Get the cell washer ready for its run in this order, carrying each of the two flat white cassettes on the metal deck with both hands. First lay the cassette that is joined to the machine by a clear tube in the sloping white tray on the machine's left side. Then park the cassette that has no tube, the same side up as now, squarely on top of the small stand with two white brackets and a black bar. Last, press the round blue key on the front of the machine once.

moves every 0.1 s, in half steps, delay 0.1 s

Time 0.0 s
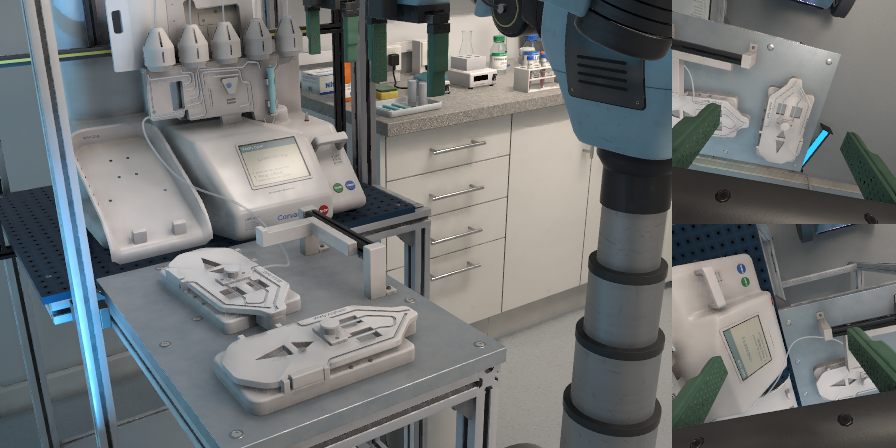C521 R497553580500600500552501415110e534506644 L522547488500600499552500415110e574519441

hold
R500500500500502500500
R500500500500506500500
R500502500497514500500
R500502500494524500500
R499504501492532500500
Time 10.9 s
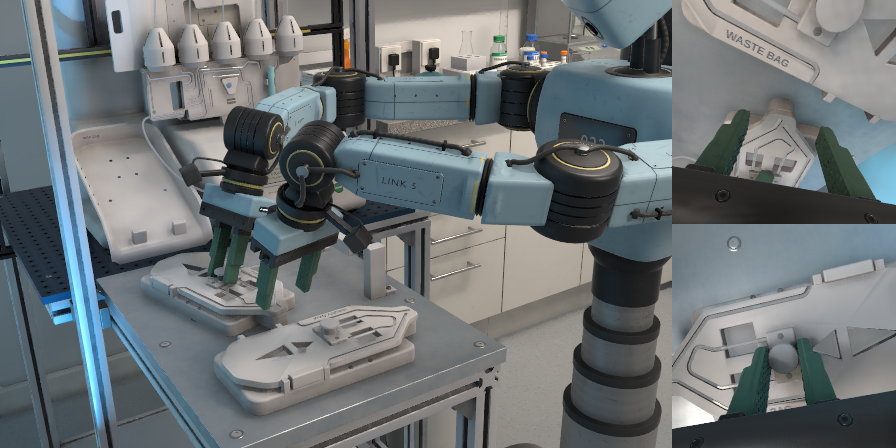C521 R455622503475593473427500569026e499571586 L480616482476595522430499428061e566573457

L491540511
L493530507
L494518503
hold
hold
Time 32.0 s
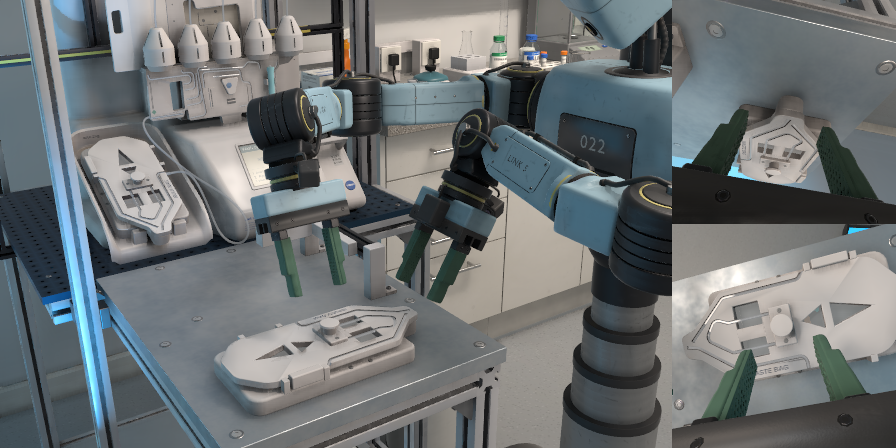C521 R493610466519593468414500449053e505568555 L525614482456586475550501413064e582576428

R500500500
hold
R501502499 L499504499
R503516492 L495516491500498500500
R509532484499500499497 L491532481499496499497
R512540481 L487540479
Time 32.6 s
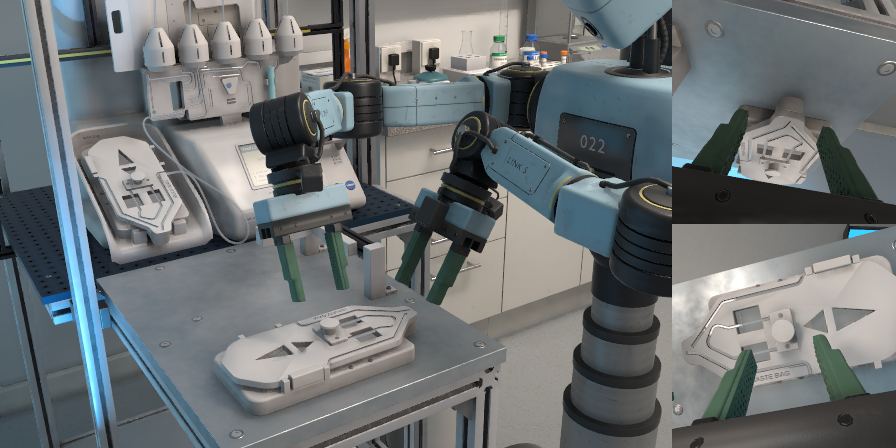C521 R493611465519593468414500448053e505569553 L525616481456586475550501414064e582577428

R511540482500500500496 L484540482500498500497
R506536486 L485534486
R505528490500500500460 L488526492500500500460
R503514495500500500460 L492514497499500501460e500500500
R501506499500500500466 L497504500499500501460
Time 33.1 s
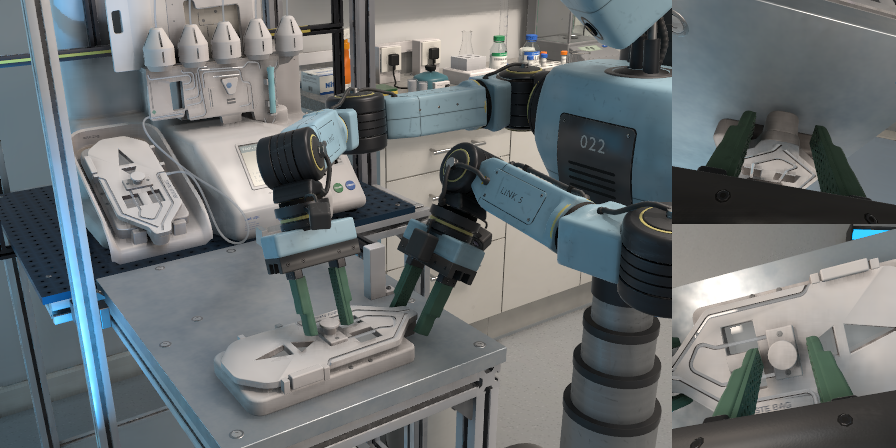C521 R496621461519593468414500448034e507574550 L521625477457586474552500415044e583582427

L500502500500500500490
L500502500500500500490
L500502500500500500490
R500498500 L500498500
R501478504500504500500 L503478503501504499500
R502452511500508500500 L504452504501508499500
R502428517499512501500 L505428506500512500500
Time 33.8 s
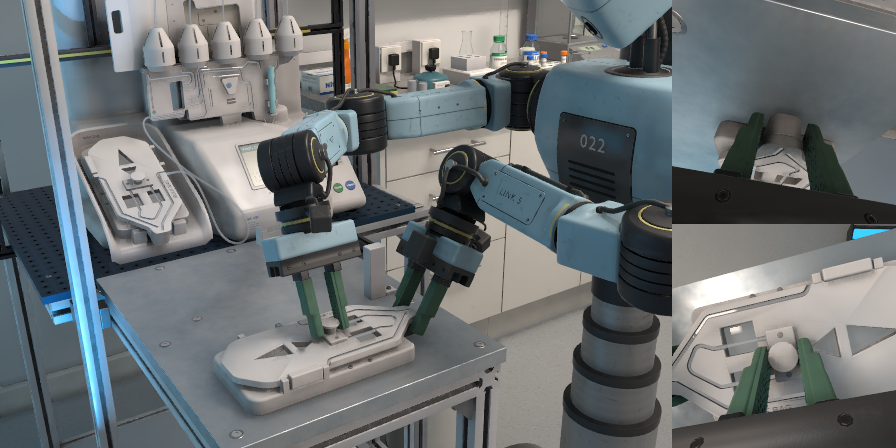C521 R496620461519593468414501449026e506573550 L521624477457586475551500414037e583580427

R502418523499516501500 L507418507499516501500
R501416534500524500500 L509416510499524501500
R503422545500532500500 L513420515501532501500e515456487
R503442557500540500500e484462569 L513440518501540501500e524466481
R502464562500544500500 L510462518500544500500
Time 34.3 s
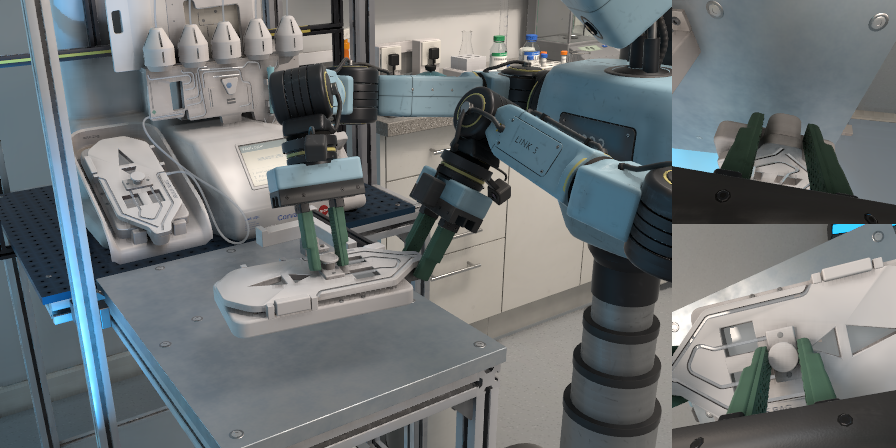C521 R496600469512593465406500467026e503563560 L524604480453586483534500406037e585570425

R500484562501544499500 L505480517499546501500
R500494562501542499500 L502490517500544503500
R502498562501542499500 L498496515501544501500
R501496561500544500500 L495496515500544500500
R501498561500542500500 L491496516499542501500
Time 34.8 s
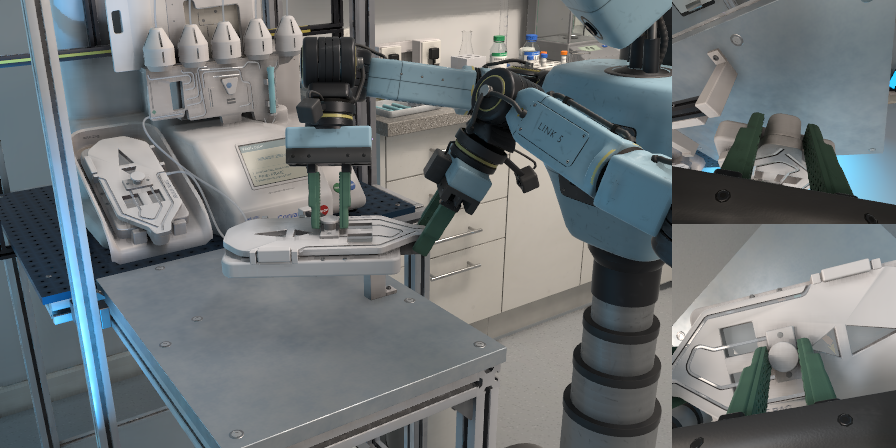C521 R496595486497593463400500508026e501558579 L526599485450586504492500400037e591570420

R498498561501542499500 L486496518500542503500
R500498559501542499500 L483496518500542503500
R500498559500540500500 L481498517499542501500
R498498558501540501500 L478498520499540501500
R498498558503538500500 L476496521500538500500
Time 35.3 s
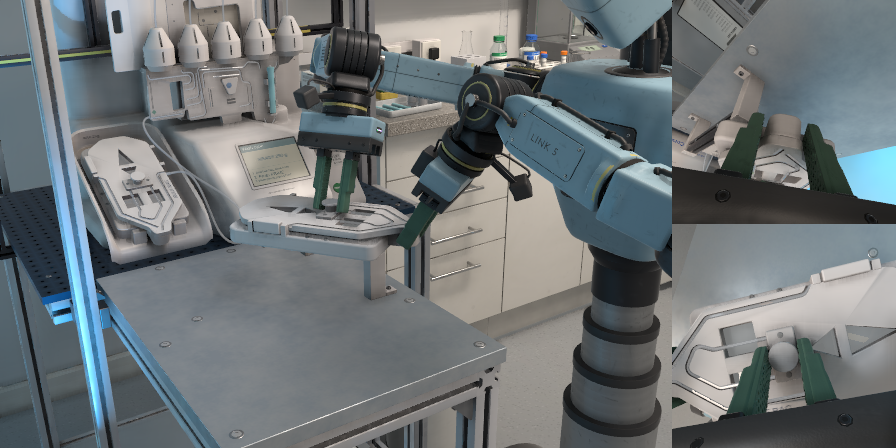C521 R496594502482592466411500547026e502556594 L523598489455586523453500412037e591572420

R500498557501538499500 L475496523501538501500
R498498555500538500500 L472498523500538503500
R500500554501536501500 L472502525500536503500
R500504551503534500500e510490529 L472506525500534500500
R499514544501530499500 L475514523500528500500
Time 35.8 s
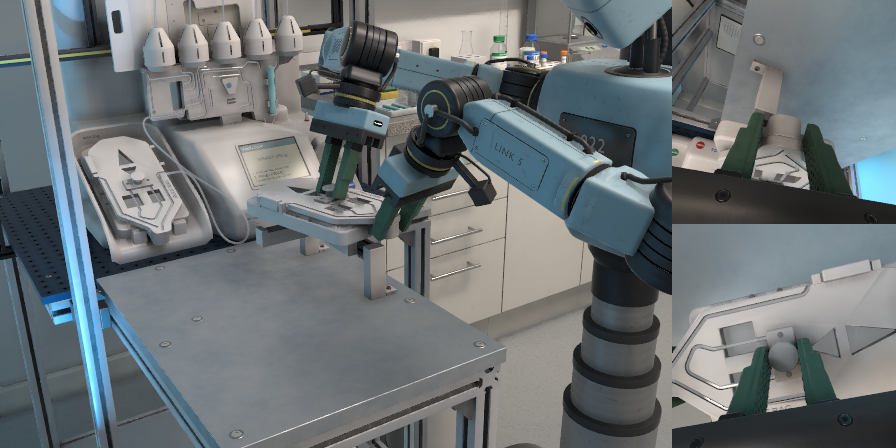C521 R496594517471592475434500575026e504555604 L516598496466586538425499434037e585575425

R498518534500522500500 L479518519499522501500
R500514518 L490514509499512501500
R501504507503502500500
L500500497
R500498500
